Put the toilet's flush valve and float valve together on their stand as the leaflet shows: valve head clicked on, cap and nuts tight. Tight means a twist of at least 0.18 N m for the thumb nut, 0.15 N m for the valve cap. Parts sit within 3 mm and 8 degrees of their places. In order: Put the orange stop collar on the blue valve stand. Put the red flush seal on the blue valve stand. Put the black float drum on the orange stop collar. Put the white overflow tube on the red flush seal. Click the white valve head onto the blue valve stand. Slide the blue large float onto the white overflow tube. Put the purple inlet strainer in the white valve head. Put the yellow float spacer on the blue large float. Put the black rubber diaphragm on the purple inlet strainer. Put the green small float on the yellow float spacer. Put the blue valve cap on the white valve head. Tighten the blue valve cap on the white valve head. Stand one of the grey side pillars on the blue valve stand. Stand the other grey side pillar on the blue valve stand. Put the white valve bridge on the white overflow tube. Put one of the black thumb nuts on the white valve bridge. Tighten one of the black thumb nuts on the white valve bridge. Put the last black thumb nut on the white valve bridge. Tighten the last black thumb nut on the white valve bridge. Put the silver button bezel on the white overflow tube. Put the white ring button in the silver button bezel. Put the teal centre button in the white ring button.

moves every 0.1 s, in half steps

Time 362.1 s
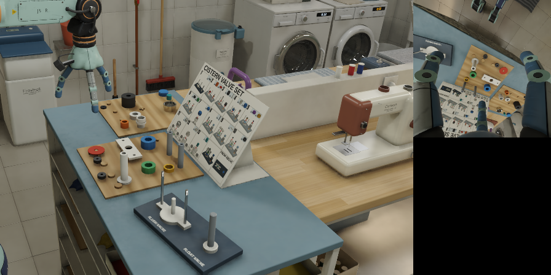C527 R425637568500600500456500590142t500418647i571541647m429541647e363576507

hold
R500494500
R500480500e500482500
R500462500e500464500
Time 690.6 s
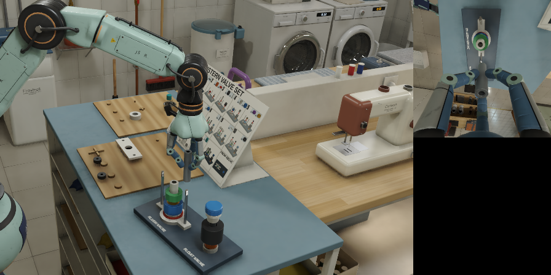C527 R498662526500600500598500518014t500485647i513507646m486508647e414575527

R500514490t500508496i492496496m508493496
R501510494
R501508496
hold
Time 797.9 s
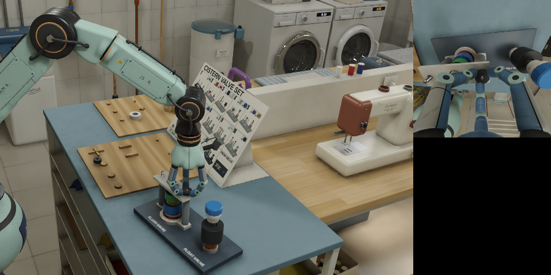C527 R498682525500600500509500400019t500482646i517508646m485504645e420580527

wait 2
Rt501519491i474488485m520488487
Rt500506498i492496497m506496497
Rt500499500i501500500m499500500
Rt500497500i502502500m497501500
Rt500497499i502502499m497501499
hold
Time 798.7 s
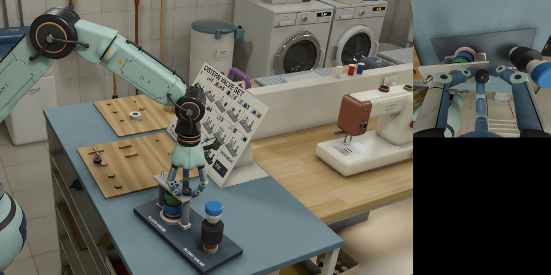C527 R498682524500600500508500400026t500478646i520510646m482506645e420580527

Ri501501500m499501500
Ri502501500m498501500
Rt500499500i501502500m498503501
Rt500499501m498504501
Rt500498501
Rm499503501
hold
R500498500
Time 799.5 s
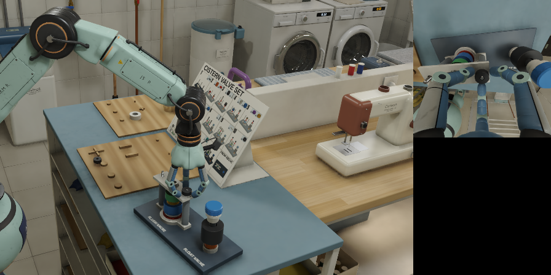C527 R498682524500600500508500400032t500476646i521512646m479511646e420580527

R502490500500498500500
R502478500
R500464502500496500500
R497456504500494500500
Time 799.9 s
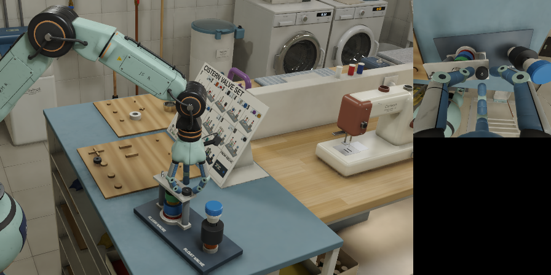C527 R498677525500600500510500401032t500476646i521512646m479512646e418579527

R488464510500486500500
R480476518500476500500
R475490526500470500500
R472500527500466500500
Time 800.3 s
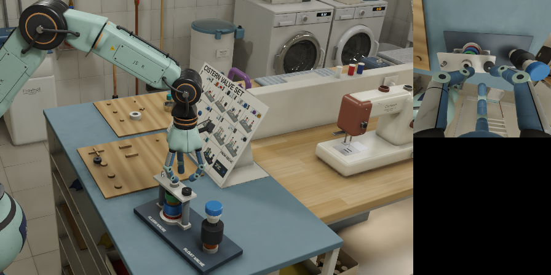C527 R495671528500600500523500403032t500476646i521512646m479512646e414575528

R468504528500464502500
R467504532500466502500t500499500i501501500m499501500
R467502534500464500500
R469502535500464500500
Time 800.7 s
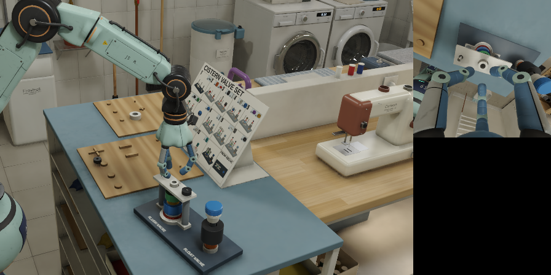C527 R487672535500600500551500414034t500475646i522513646m478512646e409572531

R469502533500466500500
R469502533502466500500t500499500
R471500533502464500500
R471500533500464502500
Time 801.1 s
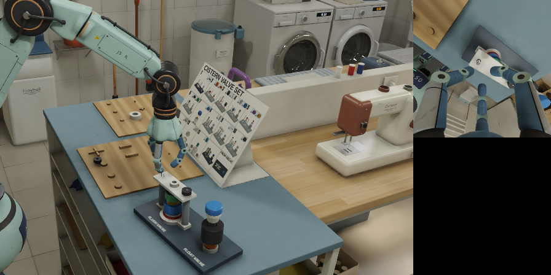C527 R481673543500600500572500431035t500474646i522513646m478513646e404569533

R471502531500466502500
R469504533500464500500i501500500m499501500
R469504533500464500500
R469504535500464500500
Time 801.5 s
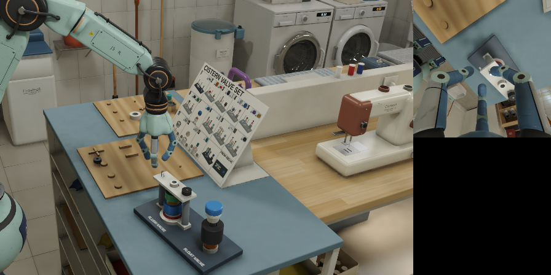C527 R474673550500600499588500452036t500474646i523513646m478513646e400567535

R469504535502464502500
R471502533502464500500t500499500i500501500m499500500
R471502533500464500500
R471504531500466500500
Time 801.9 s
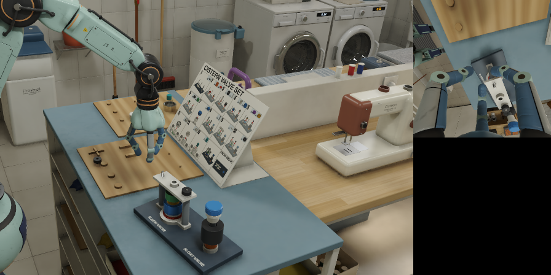C527 R468674558500600500598500478037t500473646i523513646m477513646e396566537

R471504531500466502500
R473500533500466502500i501500500
R471502533502466500500
R469504533502464500500
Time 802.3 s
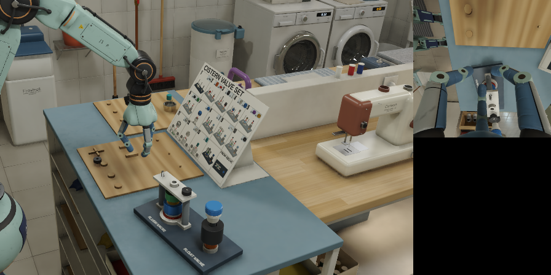C527 R461674565500600499600500505038t500473646i523514646m476513646e393565538

R469504533500464500500
R471504533500466500500t500499500
R471506533500466500500
R470508529500464500500
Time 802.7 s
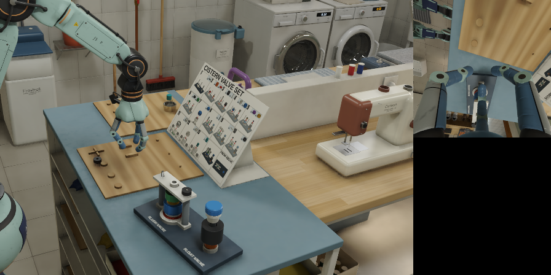C527 R455675572500600499595500531039t500472646i524514646m476513646e390564540

R470510529502464500500
R472510529502466502500
R472512529500464502500
R472512527500466500500
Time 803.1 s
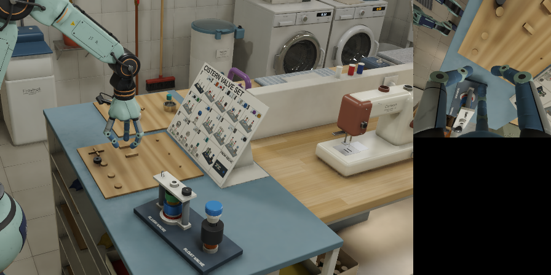C527 R448678579500600499583500556039t500472646i524514646m476513646e389564541

R470514527500466500500
R470516527500464500500
R472518527502464500500
R472518527502466500500
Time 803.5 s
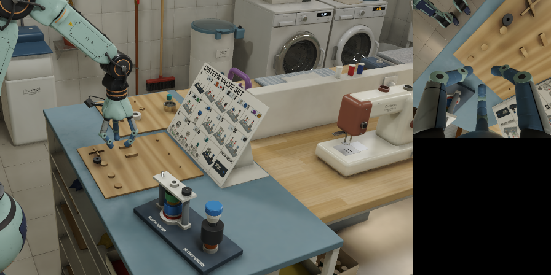C527 R443681584501600499567500574039t500472646i524514646m476513646e388564544

R470516527500466502500
R472514529500464500500
R474514529500464500500
R474514529500464500500m499501500
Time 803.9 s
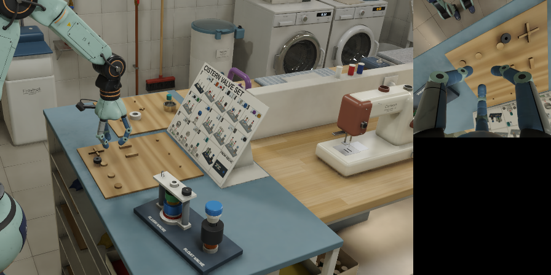C527 R436685591500600499542501591039t500472646i524514646m476513646e388565547

R474514527502466500500
R472514527502466500500
R472514527500466502500
R472514529500464502500
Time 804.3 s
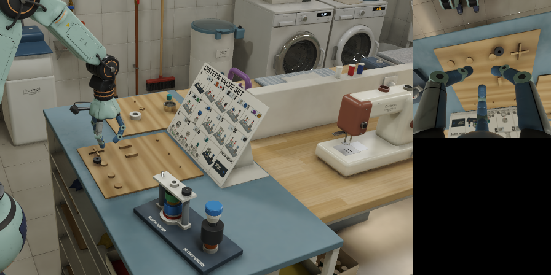C527 R430688597500600499517501599039t500472646i524514646m476514646e388566550

R474514529500464500500
R472514527500466500500
R475516526502468500500
R477520522502472500500
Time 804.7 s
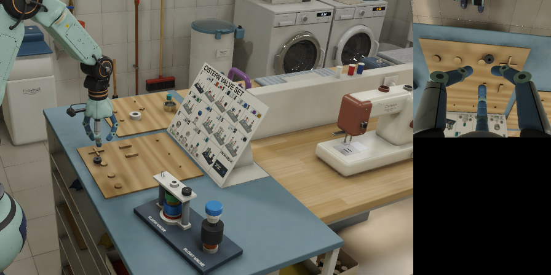C527 R424691603500600500491500600040t500472646i524514646m475514646e388567554

R483534515500478500500
R485544511500484500500
R492540509500488500500
R497530505500492500500
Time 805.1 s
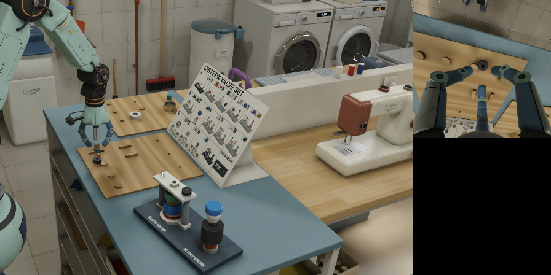C527 R421699606500600499477501597040t500472646i524514646m475514646e391570560

R498518502
R500510500
hold
hold
